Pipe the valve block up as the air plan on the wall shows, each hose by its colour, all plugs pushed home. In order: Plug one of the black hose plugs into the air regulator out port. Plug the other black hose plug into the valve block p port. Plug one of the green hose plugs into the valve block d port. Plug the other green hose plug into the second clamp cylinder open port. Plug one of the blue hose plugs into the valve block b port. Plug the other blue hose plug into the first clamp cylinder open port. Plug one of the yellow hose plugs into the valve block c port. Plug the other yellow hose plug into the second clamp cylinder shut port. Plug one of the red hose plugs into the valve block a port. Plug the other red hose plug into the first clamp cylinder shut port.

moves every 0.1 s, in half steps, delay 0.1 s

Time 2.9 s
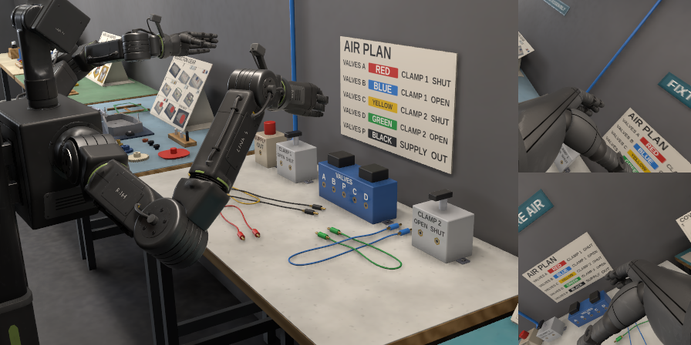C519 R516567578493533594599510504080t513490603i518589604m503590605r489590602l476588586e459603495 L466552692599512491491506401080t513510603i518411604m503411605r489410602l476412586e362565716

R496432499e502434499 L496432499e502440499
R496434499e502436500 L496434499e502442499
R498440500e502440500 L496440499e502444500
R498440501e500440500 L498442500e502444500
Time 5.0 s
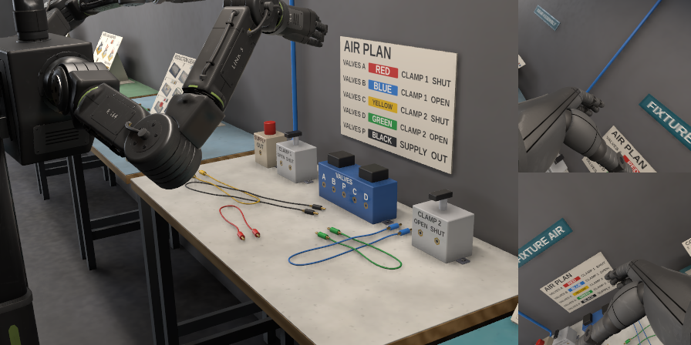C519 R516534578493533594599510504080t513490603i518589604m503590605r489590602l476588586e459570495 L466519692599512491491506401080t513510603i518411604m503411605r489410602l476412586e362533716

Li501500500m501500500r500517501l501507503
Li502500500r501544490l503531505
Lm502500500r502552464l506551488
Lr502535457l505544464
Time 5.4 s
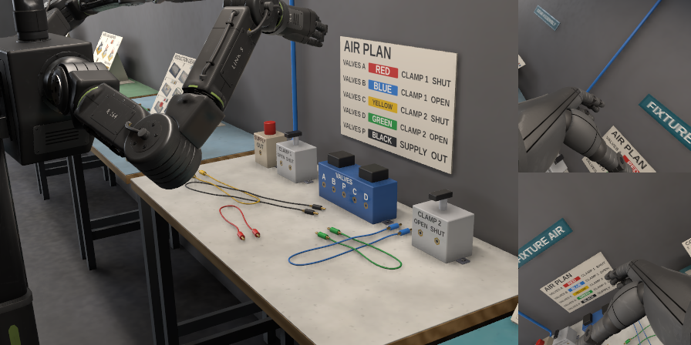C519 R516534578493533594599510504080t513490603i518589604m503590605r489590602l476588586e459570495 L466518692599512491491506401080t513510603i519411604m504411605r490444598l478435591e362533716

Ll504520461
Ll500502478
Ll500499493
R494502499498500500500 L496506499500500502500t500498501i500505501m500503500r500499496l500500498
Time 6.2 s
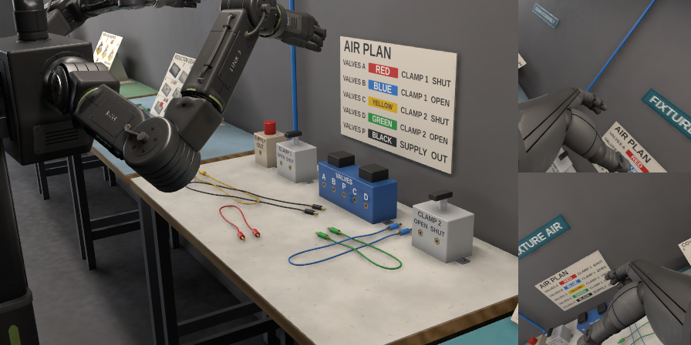C519 R515540577495542591600507502080t513490603i518589604m503590605r489590602l476588586e457574495 L466527690597521489488506401066t513501605i520424606m505421605r492466556l482467550e363535716

R474614481460502485500e459556492 L500634475504512542500t500488500i500511500m500512500e514518503
R472622479465498483500e443558489 L500634473504512542500t500486500i500511500m500512500e520520503
R473628477471494485500e430568490 L500634473506512543500t500488500i500505500m500512500e526522502
R471632477476492488500 L501634471508512543500t500491500i500506500m500505500e535522500
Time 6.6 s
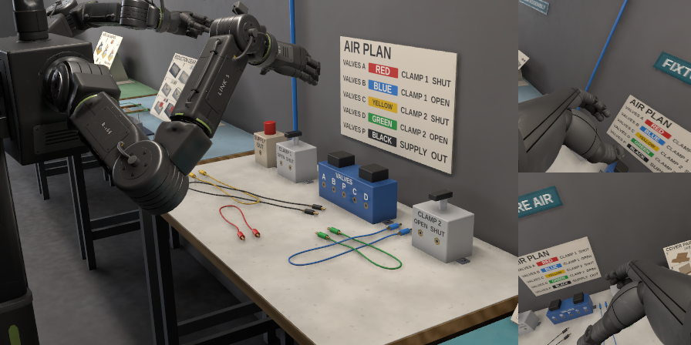C519 R511560573500561579600498501080t513490603i518589604m503590605r489590602l476588586e449585493 L466550686589543484480505402036t513486605i520438606m505436605r492466556l482467550e365538717

R473634477482488490500 L502634474508512543500t500497500m500504500e539524499
R473636477486486490500 L502634474508512543500t500501500i500502500e546522495
R473636475488486491500 L502634474509512541500t500493499i500504499m500506499r500500499l500500499e548526495
R473636475489484493500 L503636472511512542500t500498500i500501500m500501500r500500499l501500500e555528492
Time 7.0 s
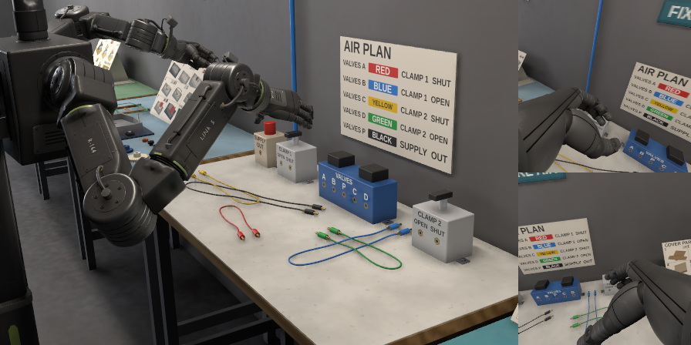C519 R507583569499569573599492508080t513490603i518589604m503590605r489590602l476588586e434599495 L467574681574564481472504404026t513481605i520442606m505442605r492466556l482467550e373542716

R473634475489482495500 L503636472511512540500r499500500e563530486
R473636477490480498500 L502636474513512540500r500500501e566532483
R475636476489476502500 L504636472513514540500i500499500e571522476
R475636476490472506500 L504636472513514540500t500501500e577514469
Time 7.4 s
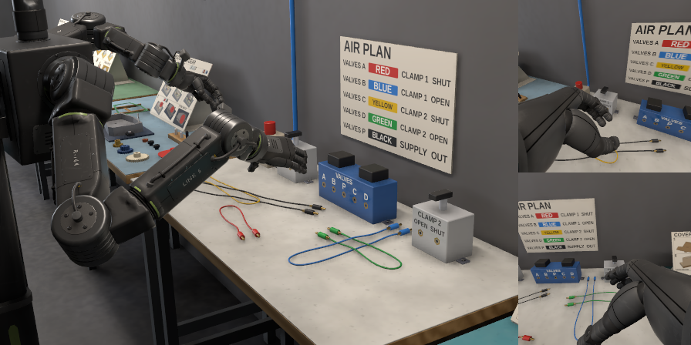C519 R503606565494573568598490519080t513490603i518589604m503590605r489590602l476588586e421605496 L467597677556581481465503406023t513478605i520443606m505442605r492466556l483467550e383547714

R477636476487466511500 L504634472515512541500e583522462
R478628478487466513500 L503634472515512541500e584534456
R483590484489474510500 L503636472516512539500e583546452
R490548491 L504636472516514539500e578552448
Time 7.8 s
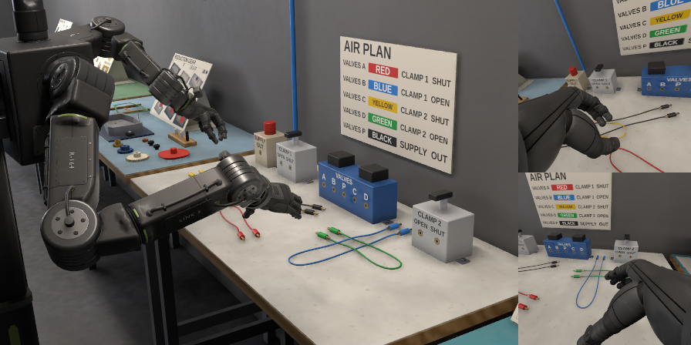C519 R499629561477576561593498537080t513490603i518589604m503590605r489590602l476588586e420605497 L468621672535593485458501409024t513479604i520442606m505442605r492466556l483467550e397552707

R493516496 L503636472518514537500e578562440
L503628472518514535500e570564438
L501590480512510526500
L499548487
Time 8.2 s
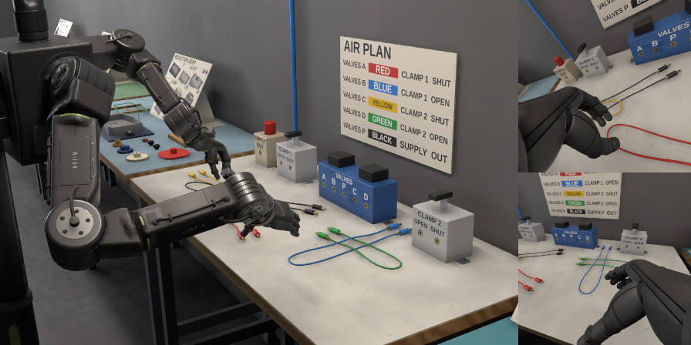C519 R498633560474577559591500541080t513490603i518589604m503590605r489590602l476588586e420605496 L468644668513599493450500413024t513479604i520442606m505442605r492466556l483467550e408562698

hold
hold
hold
L498498501
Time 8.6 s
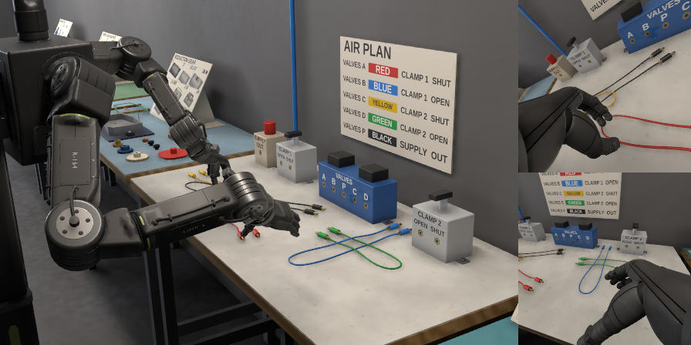C519 R498633560474577559591500541080t513490603i518589604m503590605r489590602l476588586e420605496 L468648667509599495449500414024t513479604i520442606m505442605r492466556l483467550e409563697

hold
hold
L496496501
R496496501 L495496503
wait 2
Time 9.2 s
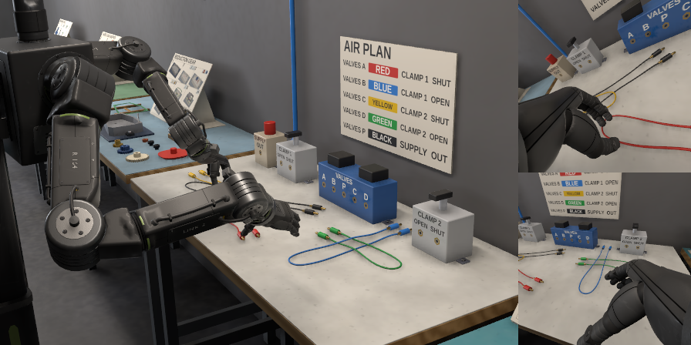C519 R498633560474577559591500541080t513490603i518589604m503590605r489590602l476588586e420605496 L468647667509599494449500414024t513479604i520442606m505442605r492466556l483467550e409563697

hold
hold
B506499498
B516498495
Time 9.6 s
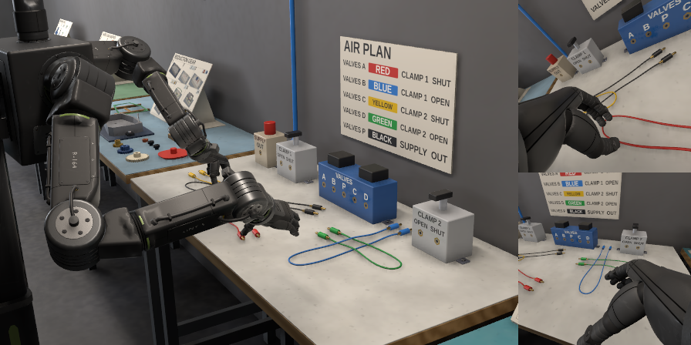C519 R498632560474577559591500541080t513490603i518589604m503590605r489590602l476588586e420605497 L469647667509599495449500414024t513479604i520442606m505442605r492466556l483467550e410563697

B527496492
B536495489
B544493486
B549492484
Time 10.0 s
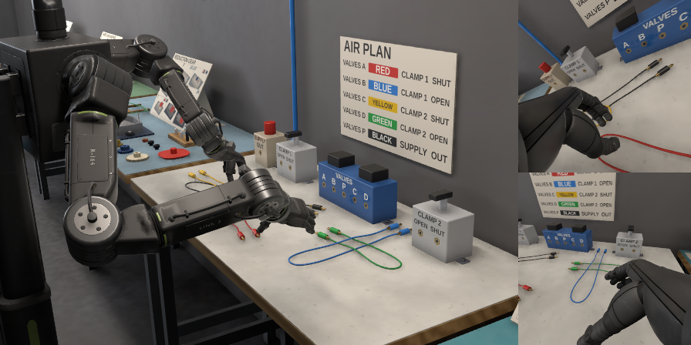C519 R511632563476577559593500538080t513490603i518589604m503590605r489590602l476588586e431605502 L485647671509599494446500416024t513479604i520442606m505442605r492466556l483467550e427563702

L500500500 B552492484
B553492484
B551492484
B545493485
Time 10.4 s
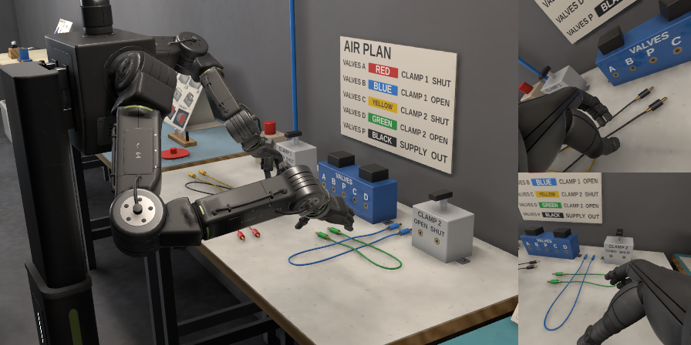C519 R531633566479577561594500533080t513490603i518589604m503590605r489590602l476588586e448605508 L510647675508599494442500419024t513479604i520442606m505442605r492466556l483467550e454563709

B538495488
B530496491
B520497494
B509498497
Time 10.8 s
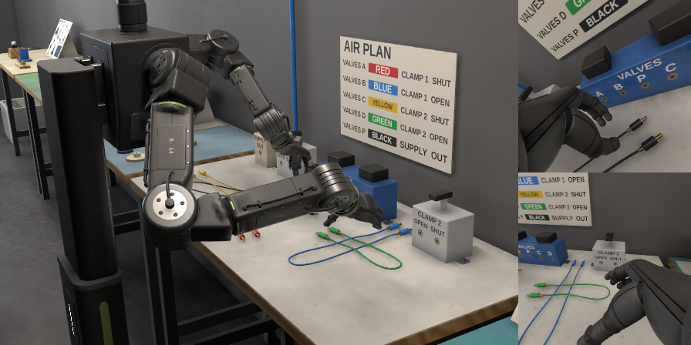C519 R543633567480577561595500530080t513490603i518589604m503590605r489590602l476588586e457605512 L525647676508599493440500420024t513479604i520442606m505442605r492466556l483467550e470563712

hold
hold
hold
hold
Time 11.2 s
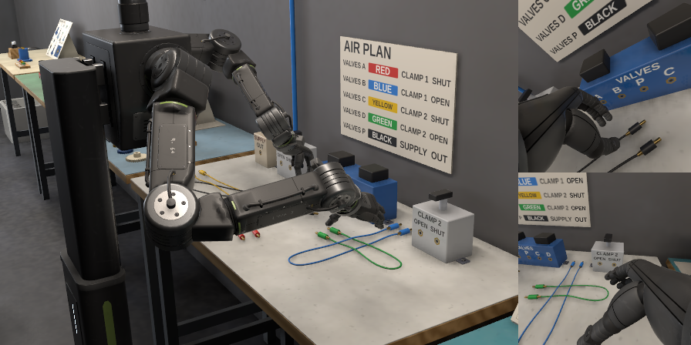C519 R542632566481577561595500530080t513490603i518589604m503590605r489590602l476588586e457605512 L525647676509599494440500420024t513479604i520442606m505442605r492466556l483467550e470563712

hold
hold
hold
hold
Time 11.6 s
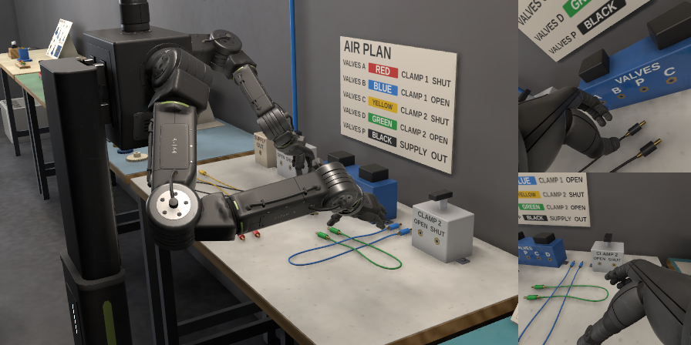C519 R543632567480577561595500530080t513490603i518589604m503590605r489590602l476588586e458605512 L526647676508599493440500420024t513479604i520442606m505442605r492466556l483467550e470563712

hold
hold
hold
L506518508
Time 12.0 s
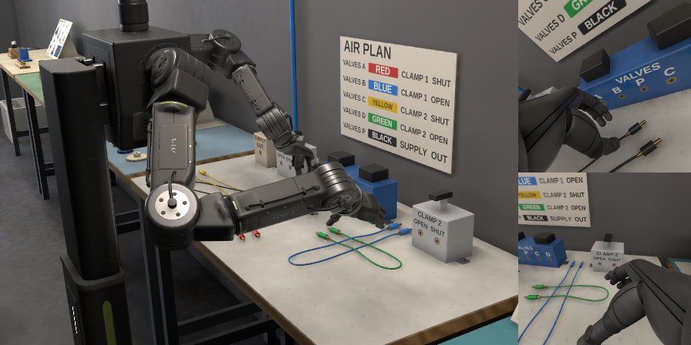C519 R543632567481577561595500530080t513490603i518589604m503590605r489590602l476588586e458605512 L525647676508599493440500420024t513479604i520442606m505442605r492466556l483467550e470563712

L516538512
L523552518
L525554518
L517540514
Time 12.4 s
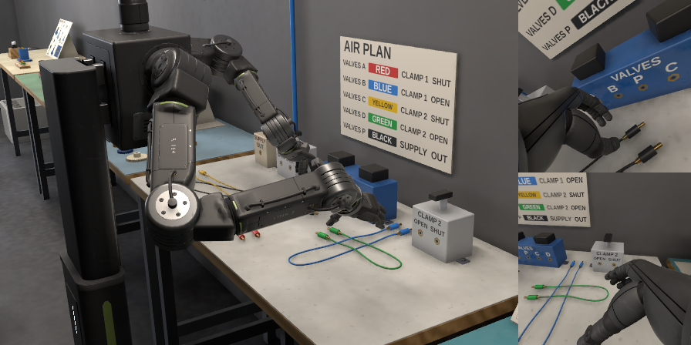C519 R543632566481577561595500530080t513490603i518589604m503590605r489590602l476588586e458605512 L529654678508599493440500420024t513479604i520442606m505442605r492466556l483467550e471568710

hold
hold
hold
hold
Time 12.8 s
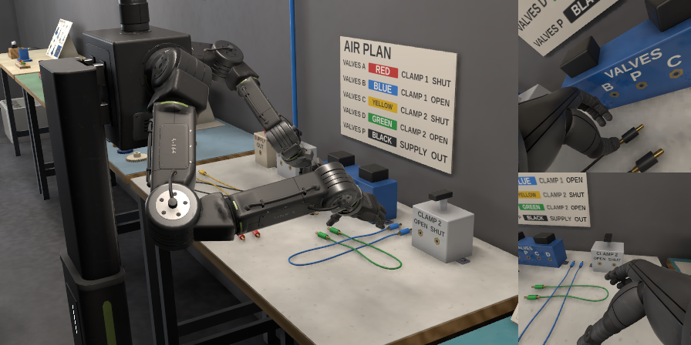C519 R543632566481577561595500530080t513490603i518589604m503590605r489590602l476588586e458605512 L530657679508599494439500420024t513479604i520442606m505442605r492466556l483467550e471570710

L501520494500498500500
L504540491500496500500e500546482
L503550488
L500546492
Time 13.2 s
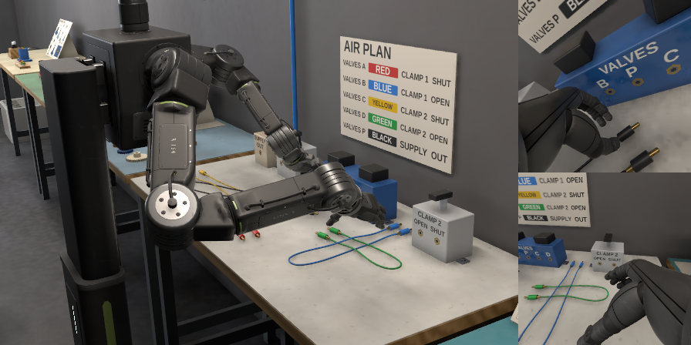C519 R543632566481577561595500530080t513490603i518589604m503590605r489590602l476588586e458605512 L531662678508599494441500419024t513479604i520442606m505442605r492466556l483467550e471575707

L499534498500498498500
L498524500
L496514501
L498506501
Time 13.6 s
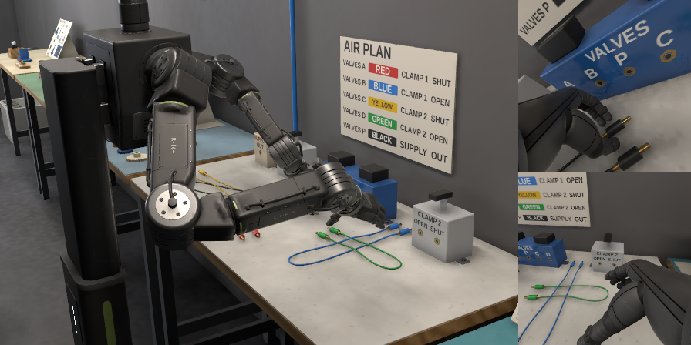C519 R543632567481577561595500530080t513490603i518589604m503590605r489590602l476588586e458605512 L531667678509599494441500419024t513479604i520442606m505442605r492466556l483467550e471580705

hold
hold
Lt500497500i500504500m500502500
Lt500495500i500506500m500505500
Lt500495500i500506500
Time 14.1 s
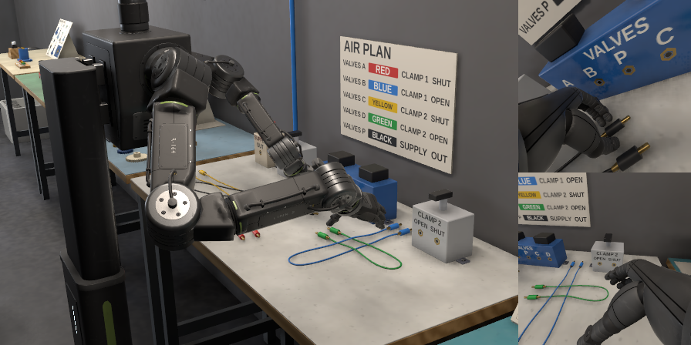C519 R543632567481577561595500530080t513490603i518589604m503590605r489590602l476588586e458605512 L531668678509599494441500419019t513477605i520445606m506444605r492466556l483467550e471580705

Lt500496500i500506500m500504500
Lt500496500i500506500m500504501
Lt500495500i500506500m500504501
Lt500501500i500501499m500505500
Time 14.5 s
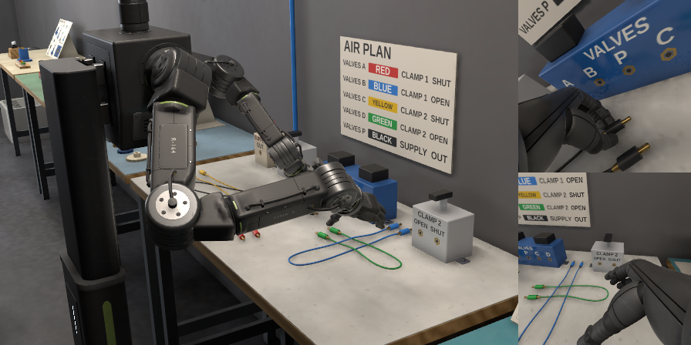C519 R543632566481577561595500530080t513490603i518589604m503590605r489590602l476588586e458605512 L531667678509599494441500419011t512473605i520451606m506449606r492466556l483467550e471580705

Lm500506500
Lt500498499i500502499m500502500
Lt501488497i499507499m500501499r500500499l500500499
Lt502481494i498510497m499504497r500500497l500500498
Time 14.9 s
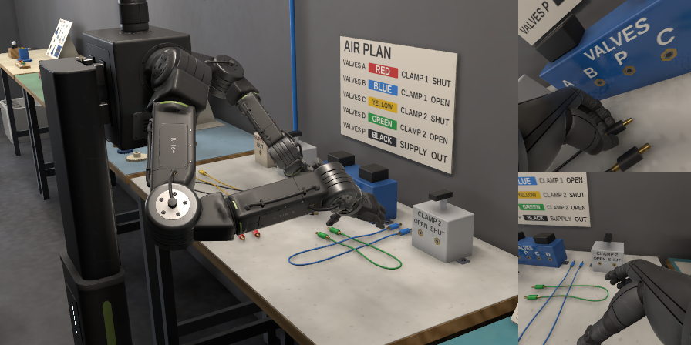C519 R543632567481577561595500530080t513490603i518589604m503590605r489590602l476588586e458605512 L531667678509599494441500419009t512474605i520452606m506452605r492466556l483467550e471580705

Lt502478492i498511496m499507496
L496498501498500500500t502480493i498512495r500500497l500500498
L491478504493496494500l501500498
L486458507489494487500i497511496r500500498
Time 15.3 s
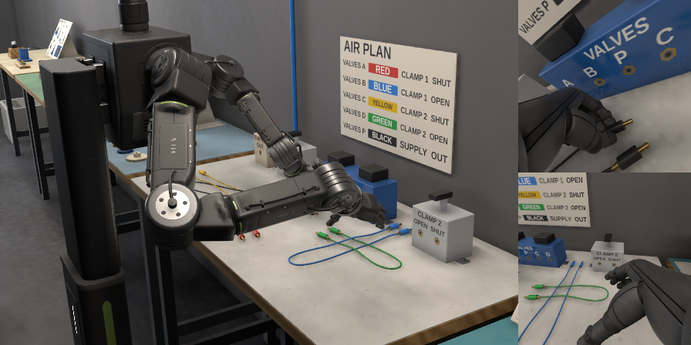C519 R543632566481577561595500530080t513490603i518589604m503590605r489590602l476588586e458605512 L531667678509599493442500419007t511472604i522453606m505452605r492466552l482467547e470579706

L478448513480490479500r500500498l500500498
L470448515475486476500e454478563
L460454521470484470500m500508496r500500498l500500498e443484567
L455460524469482468500e431494568
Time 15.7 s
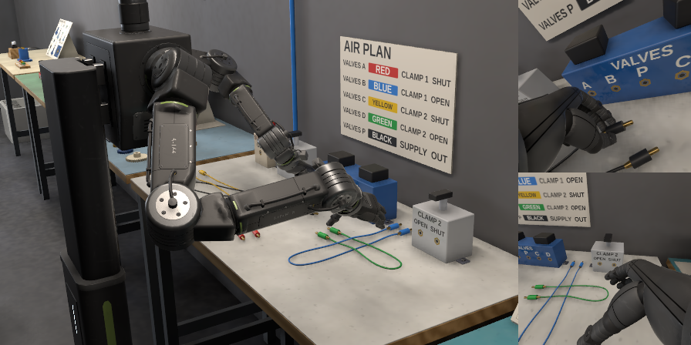C519 R543632567481577561595500530080t513490603i518589604m503590605r489590602l476588586e458605512 L527658680523596482447497415007t511472604i521453606m505452605r492467550l482467545e463576716

L450466529469482468500e410518569
L446472537469480468500r500499498l500499499e388540566
L444478546470478468500e371552560
L441482558471474466500e363552550
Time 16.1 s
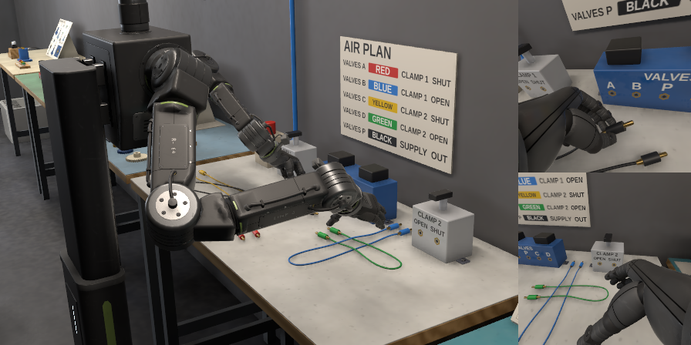C519 R543632566480577561595500530080t513490603i518589604m503590605r489590602l476588586e458605512 L520653685542585469456490411007t511472604i521453606m506452605r492466548l482466544e447580728

L436486571474472469500e355550538
L433490585480468473500r499499499l500499499e352546527
L428494598484464480500e356534517
L425496610489460487500e370520510
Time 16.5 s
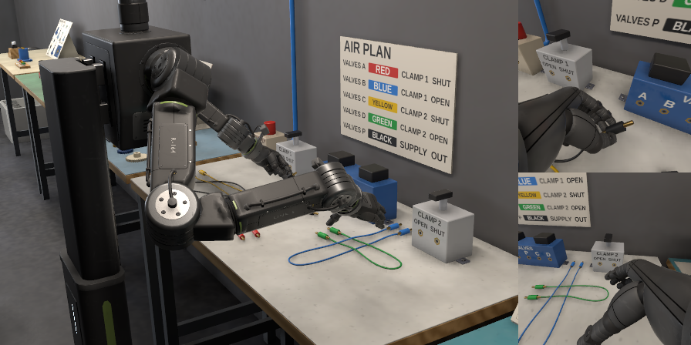C519 R543632567481577561595500530080t513490603i518589604m503590605r489590602l476588586e458605512 L510651697560573468470483406007t511472604i521453606m506452605r491465547l482465543e423588733

L423498616491456494500e385504508
L423500619494456499500e404490506
L423500619495456503500
L424500620497456503500
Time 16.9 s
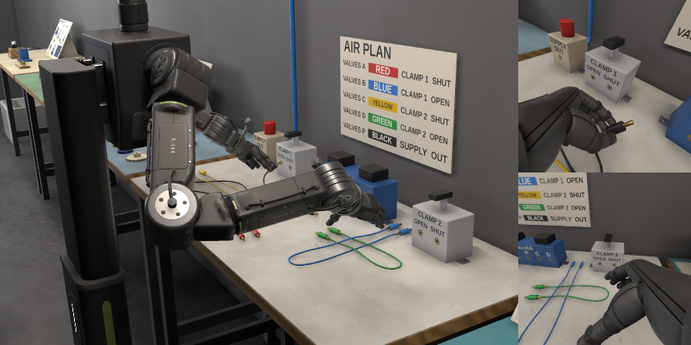C519 R543632567481577561595500530080t513490603i518589604m503590605r489590602l476588586e458605512 L498650717568571480494479402007t511472604i521453606m506452605r491465547l482465543e405587735

L427500618497454505500
L427500618496456509500
L430498615494458515500
L433498610493462521500
